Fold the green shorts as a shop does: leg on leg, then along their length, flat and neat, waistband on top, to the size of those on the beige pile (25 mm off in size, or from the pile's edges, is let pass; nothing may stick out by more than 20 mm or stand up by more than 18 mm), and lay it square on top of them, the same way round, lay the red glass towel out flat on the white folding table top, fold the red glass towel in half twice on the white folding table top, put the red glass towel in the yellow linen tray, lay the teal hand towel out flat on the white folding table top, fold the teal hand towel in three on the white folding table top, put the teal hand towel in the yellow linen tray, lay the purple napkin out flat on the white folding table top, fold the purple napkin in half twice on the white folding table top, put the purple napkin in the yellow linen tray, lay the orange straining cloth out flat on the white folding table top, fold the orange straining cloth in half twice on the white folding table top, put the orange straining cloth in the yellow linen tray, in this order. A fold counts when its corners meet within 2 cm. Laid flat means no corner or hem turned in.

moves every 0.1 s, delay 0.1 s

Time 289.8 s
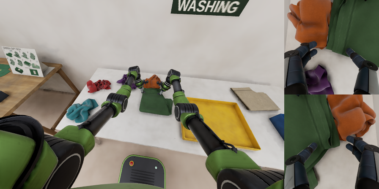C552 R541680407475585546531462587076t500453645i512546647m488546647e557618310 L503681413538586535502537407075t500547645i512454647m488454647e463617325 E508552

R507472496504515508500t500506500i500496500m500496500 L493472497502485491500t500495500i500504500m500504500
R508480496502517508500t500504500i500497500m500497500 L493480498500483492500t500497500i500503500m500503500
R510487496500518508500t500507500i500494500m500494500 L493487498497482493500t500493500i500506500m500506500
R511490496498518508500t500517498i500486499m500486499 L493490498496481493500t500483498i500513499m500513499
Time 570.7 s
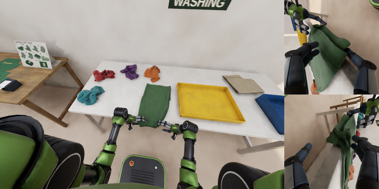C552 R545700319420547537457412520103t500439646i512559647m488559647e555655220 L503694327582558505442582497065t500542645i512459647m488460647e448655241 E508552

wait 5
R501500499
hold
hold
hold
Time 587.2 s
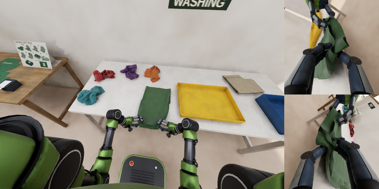C552 R533678316419537545486412546000t500491645i512506647m488506648e555654217 L503678321591538519472587459000t500508645i512493647m488490647e448654233 E508552

R499478492491513515500t500532480 L499478492488488489500
R499477492491513515500 L499477493488488489500
R499477492491512515500 L499477493487488488500
R499475493491512515500 L499475493487488488500
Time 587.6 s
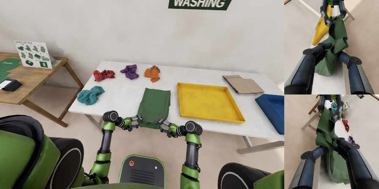C552 R532670314421528555509418556000t500491645i512506647m488506648e553653213 L503670319591530528491582444000t500508645i512493647m488490647e448653229 E508552

R499474494491511516500 L499474493488488487500
R499472494492511516500 L500472494488489487500
R499471494492511516500 L500472494488489486500
R499470494492511517500 L500470494488489486500
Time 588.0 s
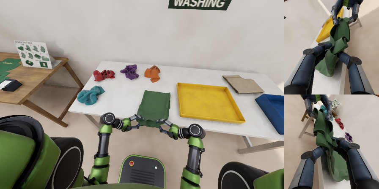C552 R532660313425520563532428561000t500491645i512506647m488506648e550652209 L503660318590521537511572432000t500507645i512493647m488490647e449652224 E508552

R499469495493511517500 L499469495488489486500
R499469495493511517500 L499468496488489486500
R500467496493510516500 L499467497488489486500
R500466497494509516500 L500467498490490487500
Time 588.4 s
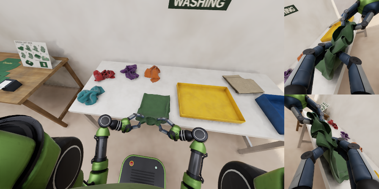C552 R532649311431512571554442561000t500491645i512506647m488506648e547651205 L503650317587513547532558425000t500507645i512493647m488490647e450651220 E508552

R500466499495508514500 L500467500492492488500
R501466501496507513500 L500467502493493488500
R501466504497506512500 L500466504494494489500
R502467506498506512500 L500466505495494489500
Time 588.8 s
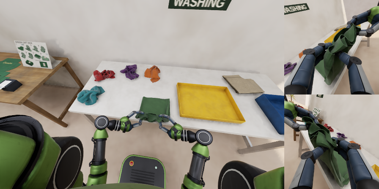C552 R532638312437505577568456559000t500491645i512506647m488506648e546650203 L503638317584506554547543423000t500507645i512493647m488490647e450650217 E508552

R502467507498506511500 L500466506495494490500
R502472506499505510500 L500471506496495491500
R501478504499503507500 L499478505497496493500
R501487502500502505500 L499487503
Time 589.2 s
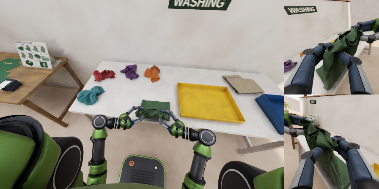C552 R532627314441500581577467555000t500491645i512506647m488506648e547650204 L503627319581501559556533424000t500507645i512493647m488490647e450650218 E508552

hold
hold
L499499500
hold
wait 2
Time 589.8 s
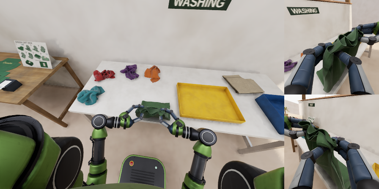C552 R532624314442498581578470555000t500491645i512506647m488506648e547650204 L503624320580499560558531424000t500507645i512493647m488490647e450650219 E508552

R501498500 L499498500
R500496501500501500500 L500496500500499499500
R500493502500502501500 L500493501500498498500
R500491502500502502500 L500490501500498497500
R500489501501502503500 L500489501500498497500
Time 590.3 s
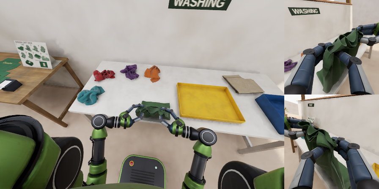C552 R532623315443498582579471554000t500491645i512506647m488506648e547651205 L503623320579498561559529425000t500507645i512493647m488490647e450650219 E508552

R500489501501502503500 L500488501500498497500
R500490501 L500490501500498497500
R500493500500502502500 L500492501
R500495500
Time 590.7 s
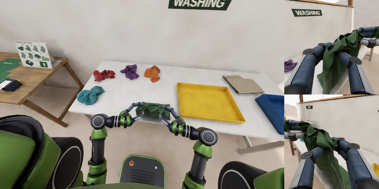C552 R532619316445495583581473552000t500491645i512506647m488506648e548651205 L504619320578496563561527426000t500507645i512493647m488490647e449650219 E508552

L500498501501499499500
hold
L499500500
hold
